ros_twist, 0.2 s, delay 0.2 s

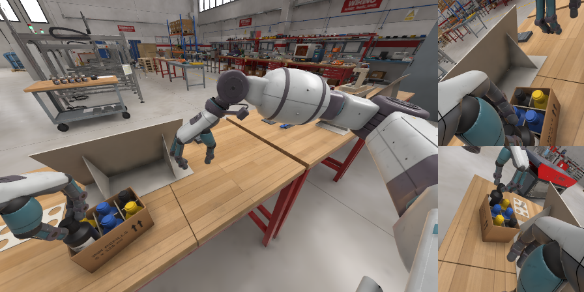R 571 -194 1035, 0 0 -100, 36 93 0, 54, tips 22 21 153, 30 95 154, 6 95 154. L 554 127 1029, 0 1 -100, -83 56 0, 20, tips 22 -36 153, 30 -74 154, 6 -78 154. Base. Head -34 34. Camera 227 -50 1346, 68 -46 -57, -56 -83 0

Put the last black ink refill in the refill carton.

right_twist: {linear: {x: 0.000, y: 0.000, z: 0.000}, angular: {x: 0.00, y: 0.00, z: 0.00}}
right_gripper: {position: 0.054}
right_thumb: {thumb_x: 0.000, thumb_y: 0.000, thumb_z: 0.000}
right_index: {index_x: 0.000, index_y: 0.000, index_z: 0.000}
right_middle: {middle_x: 0.000, middle_y: 0.000, middle_z: 0.000}
left_twist: {linear: {x: 0.000, y: 0.000, z: -0.070}, angular: {x: 0.00, y: 0.00, z: 0.00}}
left_gripper: {position: 0.005}
left_thumb: {thumb_x: 0.000, thumb_y: 0.000, thumb_z: 0.000}
left_index: {index_x: 0.000, index_y: 0.000, index_z: 0.000}
left_middle: {middle_x: 0.000, middle_y: 0.000, middle_z: 0.000}
cmd_vel: {linear: {x: 0.000, y: 0.000}, angular: {z: 0.00}}
head: {pan: 0.00, tilt: 0.00}
